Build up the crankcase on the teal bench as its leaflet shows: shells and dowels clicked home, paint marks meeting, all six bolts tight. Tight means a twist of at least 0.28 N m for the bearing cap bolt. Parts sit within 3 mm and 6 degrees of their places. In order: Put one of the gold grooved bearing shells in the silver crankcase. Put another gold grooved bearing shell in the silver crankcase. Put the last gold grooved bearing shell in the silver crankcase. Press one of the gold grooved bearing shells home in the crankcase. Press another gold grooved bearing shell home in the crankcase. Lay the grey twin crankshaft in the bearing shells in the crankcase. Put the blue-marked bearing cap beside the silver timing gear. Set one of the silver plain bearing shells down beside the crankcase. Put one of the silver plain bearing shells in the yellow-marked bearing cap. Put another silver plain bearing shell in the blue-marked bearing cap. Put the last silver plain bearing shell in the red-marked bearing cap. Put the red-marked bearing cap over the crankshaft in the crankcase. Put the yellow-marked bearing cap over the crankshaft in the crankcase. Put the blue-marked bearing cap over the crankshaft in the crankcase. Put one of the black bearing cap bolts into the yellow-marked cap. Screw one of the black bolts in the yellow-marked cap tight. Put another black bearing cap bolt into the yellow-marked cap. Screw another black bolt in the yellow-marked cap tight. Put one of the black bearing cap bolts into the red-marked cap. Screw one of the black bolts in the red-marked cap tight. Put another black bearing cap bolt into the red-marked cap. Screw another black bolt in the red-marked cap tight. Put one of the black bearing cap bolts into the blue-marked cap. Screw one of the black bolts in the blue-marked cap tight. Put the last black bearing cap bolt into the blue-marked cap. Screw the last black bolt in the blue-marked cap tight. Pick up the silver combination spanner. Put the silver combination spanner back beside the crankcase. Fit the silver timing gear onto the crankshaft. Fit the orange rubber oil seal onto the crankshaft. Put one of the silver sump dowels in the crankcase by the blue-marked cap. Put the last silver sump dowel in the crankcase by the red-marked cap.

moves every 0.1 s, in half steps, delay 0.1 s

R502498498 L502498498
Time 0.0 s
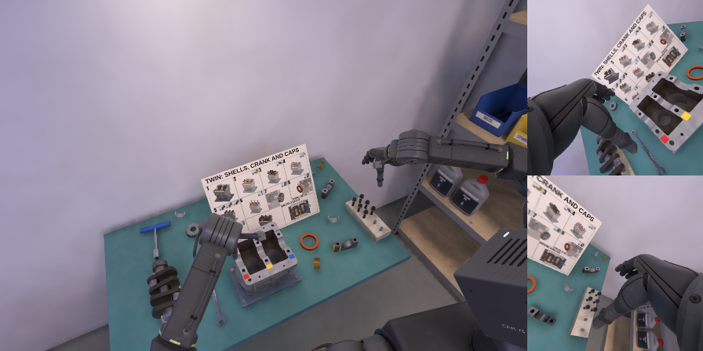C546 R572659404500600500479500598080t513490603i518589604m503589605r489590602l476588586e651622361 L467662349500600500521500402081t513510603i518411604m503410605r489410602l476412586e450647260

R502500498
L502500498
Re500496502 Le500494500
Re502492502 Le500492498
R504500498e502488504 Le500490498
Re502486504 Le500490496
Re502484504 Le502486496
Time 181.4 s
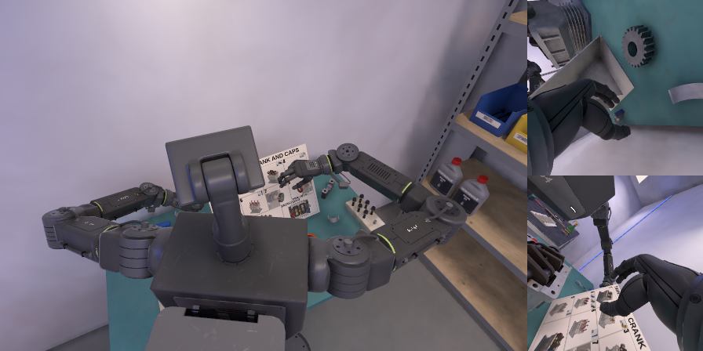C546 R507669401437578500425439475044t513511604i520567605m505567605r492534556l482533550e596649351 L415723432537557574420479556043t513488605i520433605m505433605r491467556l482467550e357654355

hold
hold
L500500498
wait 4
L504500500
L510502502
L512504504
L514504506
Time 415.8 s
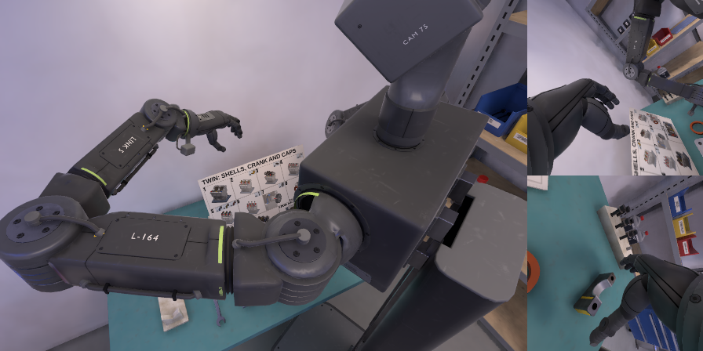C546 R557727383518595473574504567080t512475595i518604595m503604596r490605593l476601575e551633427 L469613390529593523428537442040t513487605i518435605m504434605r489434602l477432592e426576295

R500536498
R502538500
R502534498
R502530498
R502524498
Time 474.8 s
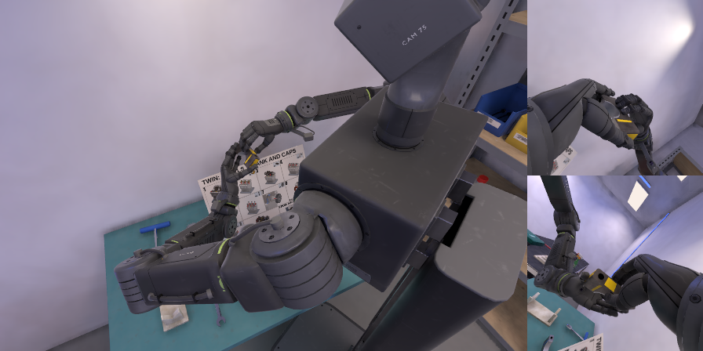C546 R479633402440573468436432464015t513527603i517554605m503555604r489554602l477554592e592613440 L476635399573446541556514418081t510504604i518411604m503403603r489405599l477416588e438623305

Rt503529486i500481493m501490497r501494498l500496499
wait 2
Rt503530485r500495499
hold
Lt498471501m502519502r502512503
L500498496t499486502i500499500m501511502r501507502
Lt500501500m501500500r500500501l500499500
Lm501499500r500499500
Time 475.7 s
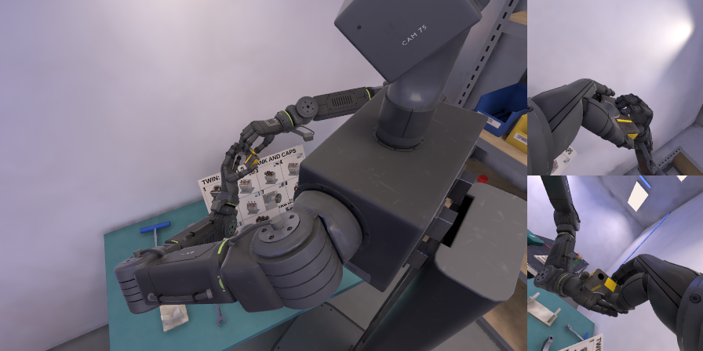C546 R479633402439573468437432464014t513527604i518553605m504554605r489554602l477553592e592613440 L476635399573445541556514418081t510505604i518411604m502403603r488404599l477416588e438623305

Rr501494498l501497500 Lt500501500i500498499m501499499r501499499l500499499
Li500497498m500499498r501498498l500498499
L502500498t500501500i500496498m500497498r501497497l500497499
Lt501509495i500491494m500493494r501492494l500490493
Lt504518490i500487492m500489491r500488490l500487490
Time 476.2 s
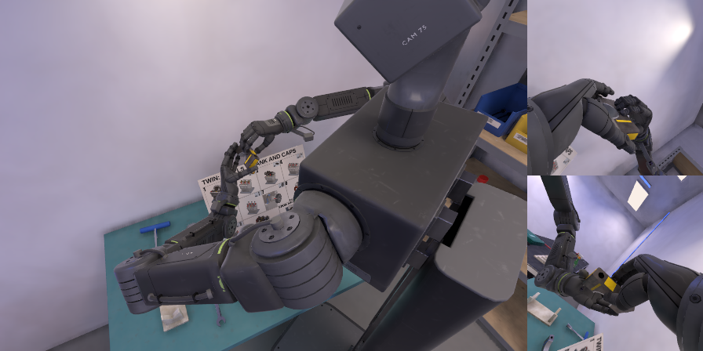C546 R479633402440573468436432464014t514526604i518553605m504553604r490552602l477551592e592613440 L476635399573445541556514418081t510510603i518408602m503400601r489401597l476413586e438623305

Lt501517489i500491493m501493493r500492494
Lt500508494i500496497m501498498r500497498
Rt500530485m500493497 Lt500501499m500503502r500502502l499497497
Lt501498501m500504503r500503503
Lr500504503
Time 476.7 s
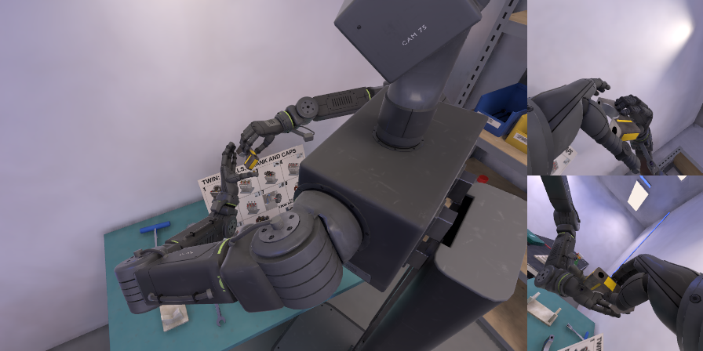C546 R479633402440573468436432464014t515526604i518553605m504553605r490552602l477551592e592613440 L476635399573445541556514418081t512526594i518396595m503392594r489392590l476400576e438623305

Lm500502501
Ri499483493l501499499
Rt499529486
hold
hold
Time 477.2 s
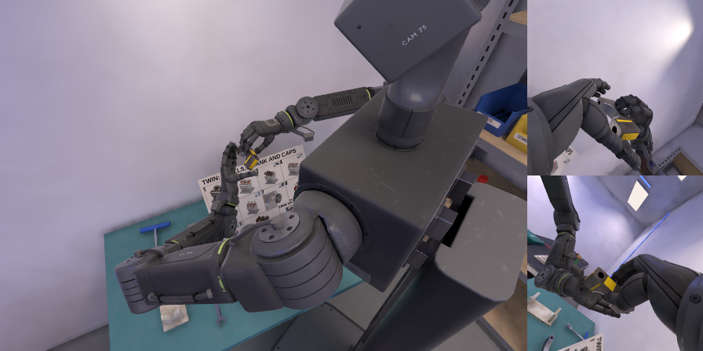C546 R479633402440573468436432464014t514526604i519553605m504553605r490552602l478551591e592613440 L476635399573445541556514418081t513525594i518397595m503396596r489396593l476400576e438623305

Rl500501500
hold
hold
hold
hold
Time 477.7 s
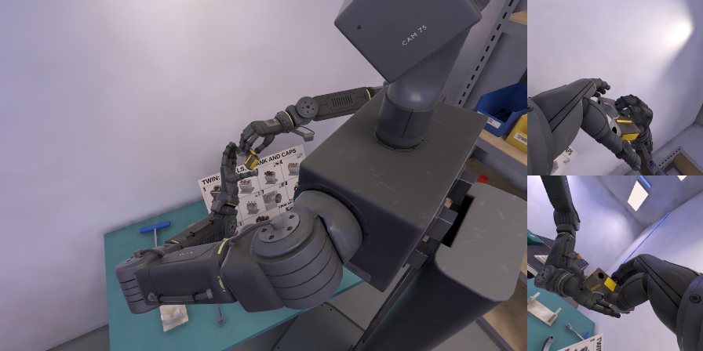C546 R479633402440573468436432464014t514526604i519553605m504553605r490552602l478552591e592613440 L476635399573445541556514418081t513525594i518397595m503396596r489396593l476400576e438623305

L486506488
L467516481
L449528469500502506500
R502496498 L443538466500504514500
R506492500 L457538471501506526500
R512486502t499528487m500494498 L479534481501508536500
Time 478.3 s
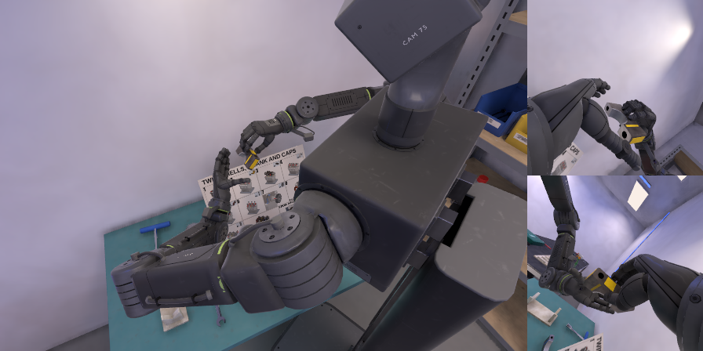C546 R479633402440573468436432464014t514526604i519553605m504553605r490552602l478552591e592613440 L469639395575448540555516418081t513525594i518397595m503396596r489396593l476400576e437622303

R518478505 L498530488501508542500
R520474505 L508528492501508546500
R520474505 L508528494501508546500
R516478504 L506530494501510546500e493478522
L504532494503510546500
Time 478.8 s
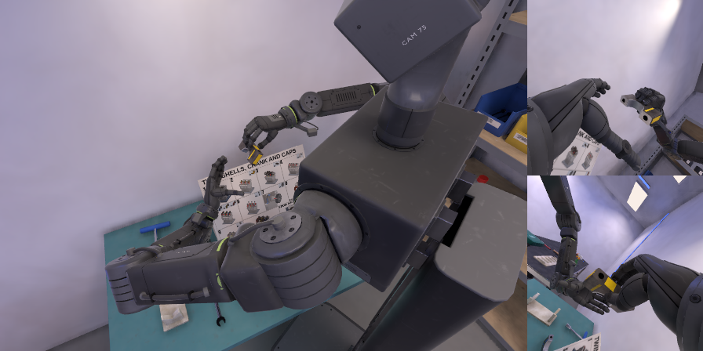C546 R482629404440573469436432464014t513526604i519553605m504553605r490552602l478552591e595611440 L467646393589471536544530415081t513525594i518397595m503396596r489396593l476400576e435619304

L502532494503510546500
Ri498484494 L500532494503508546500
R502498496 L498534492503508546500
R504502486500496496500t500527487 L496534492503508546500
R503510474500492492500l499500500 L494536490503510546500
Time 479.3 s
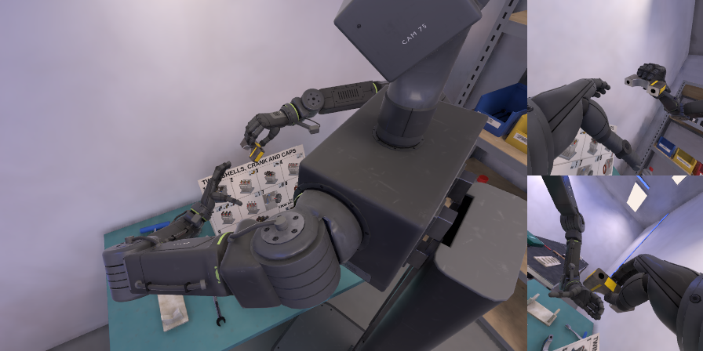C546 R483628404440573468436432464014t513526604i518553605m504553605r490552602l478552591e596610440 L468655392596500529526544414081t513525594i518397595m503396596r489396593l476400576e434615307

R505520458500484486500 L492536490503510546500
R504530446499480482500e466502511 L488538492505510546500
R506534440501478480500 L486538492505510546500
R508538436501478478500 L484538490505508546500
R510540436503478476500 L482536491505508546500
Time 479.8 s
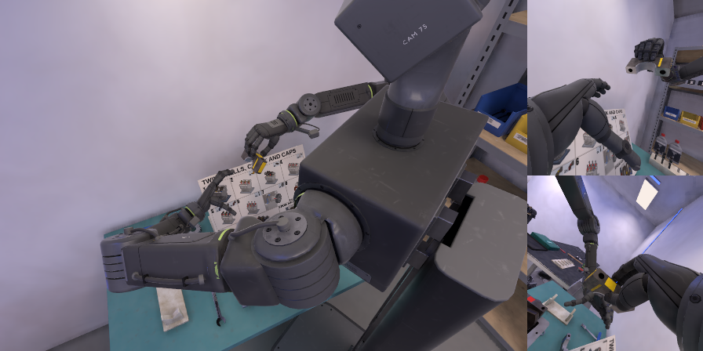C546 R484633396450578463434438457014t513526604i518553605m504553605r490552602l477552591e592610442 L466664390592531523505551414081t513525594i518397595m503396596r489396593l476400576e433612309

R510540436505480474500 L482536491505510546500
R508540438509482472500 L478536491505510546500
R508542440511486472500 L476536491505510546500
R508542442513488472500 L474538493505510546500
R508542442515490474500 L472536493505510546500
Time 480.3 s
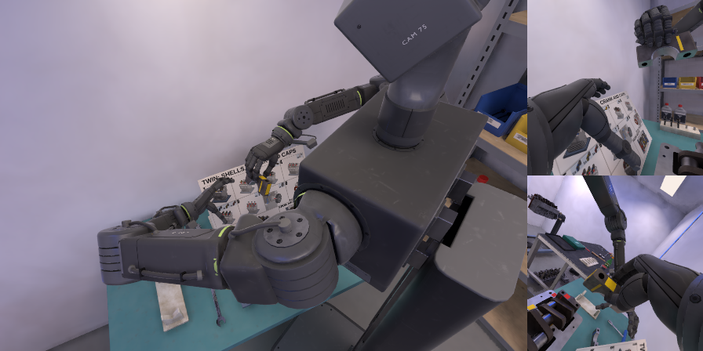C546 R486643383471587461430453446014t513526604i518553605m504553605r490552602l477552591e582611443 L461672388579558519482552417081t513525594i518397595m503396596r489396593l476400576e432609311

R508540444517494473500 L470536493505510546500
R506540446521498475500 L468534493505512546500
R504540448523502475500 L466532491505512544500
R501538452523506479500 L464532491505512544500
R499534456526510483500 L462530493505512544500
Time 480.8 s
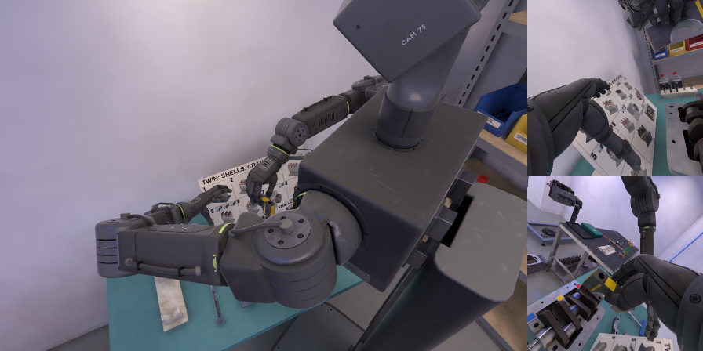C546 R488653373490595472426474438014t513526604i518553605m504553605r490552602l477552591e569615443 L453681387558580517460546421081t513525594i518397595m503396596r489396593l476400576e432606313

R497530458526514487500 L460530493505512546500e500496502
R495526460526518491500 L458528493505512546500
R493524462524522493500 L456526493507512546500
R489526464522524497500e451540467 L456524493507514544500
R489530468520524501500 L454524495505514544500
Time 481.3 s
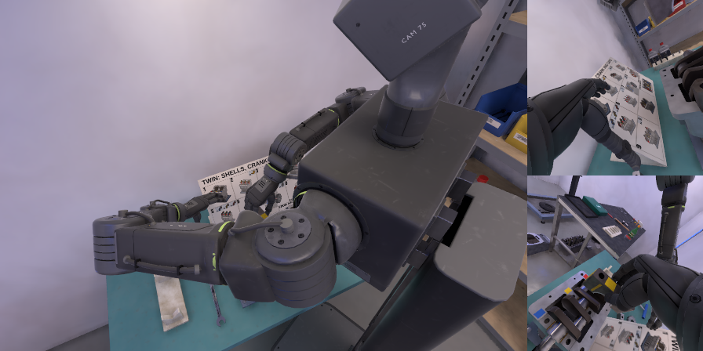C546 R487660366498599488419491442014t513526604i518553605m504553605r490553602l477552591e558622437 L445687386535592516442535426081t513525594i518397595m503396596r489396593l476400576e431604313

R491546478514518504500 L454524495505514544500
R496562488 L452520495505514546500
R502570496 L452518495505516546500
R504564498 L452514497503516544500e500494504
R504550498 L456512497503514540500
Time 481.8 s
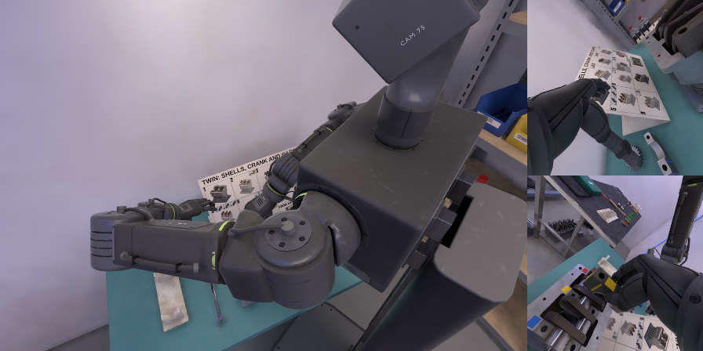C546 R485671361497600499412497453014t513527604i518553605m504553605r490553602l477552591e555630431 L432693385504598518425515435081t513525594i518397595m503396596r489396593l476400576e431602314

R504536500 L460510497503512534500
R502520500 L470508497503508528500
L478506497503506520500
L490502498502504512500
R504498498 L496500498
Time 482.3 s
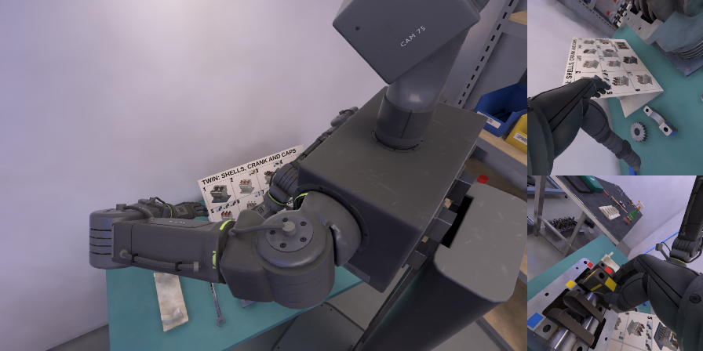C546 R485679361497600499412497453014t512527604i518553605m504553605r490553602l477552591e557633429 L424696385482596521419498442081t513525594i518397595m503396596r489396593l476400576e431602314

L500498498
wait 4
R502496500
R502496502 L504498500
L504498502
hold
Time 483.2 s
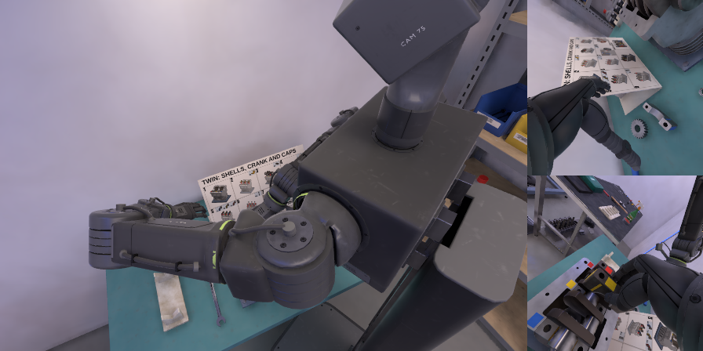C546 R485679361497600499412497453014t512527604i518553605m504553605r490553602l477552591e557633429 L423696385480596522418496442081t513525594i518397595m503396596r489396593l476400576e431602314

hold
hold
hold
Rt501526488m500493496r501494498
hold
hold
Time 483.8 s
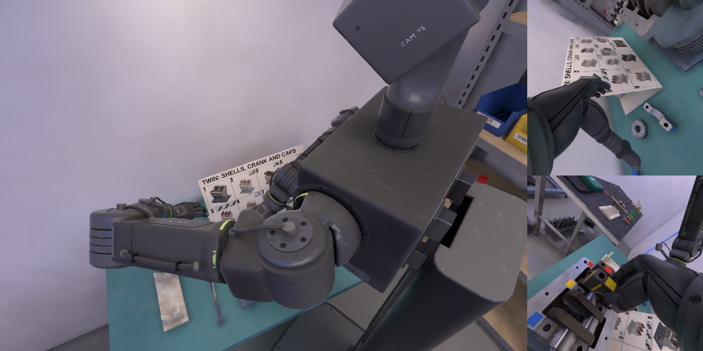C546 R485679361497600499412497453014t513526604i518553605m503553605r490552602l477552591e557633429 L423696385481596522418496442081t513525594i518397595m503396596r489396593l476400576e431602314

Rt501527487i499483493
Rt502528487i499482493m501492497l500499500
R504500498500502500500
R504504498502502502500
R504508496
R504510496502502502500
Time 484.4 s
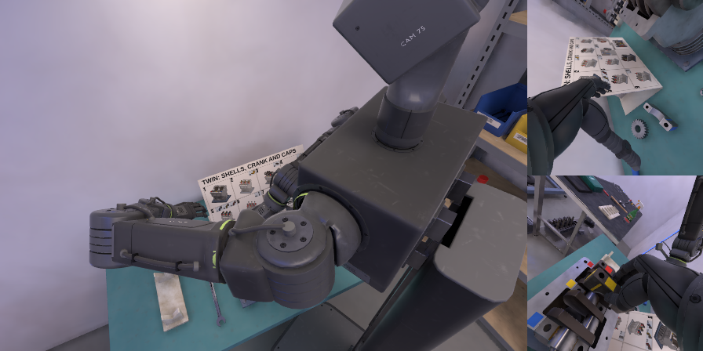C546 R485679361497600499412497453014t513527604i517553605m504553605r490552602l477552591e557633429 L423696385481596522418496442081t513525594i518397595m503396596r489396593l476400576e431602314

R504510496502502502500
R504510498
R504510498502502502500
R504510498
R504508496
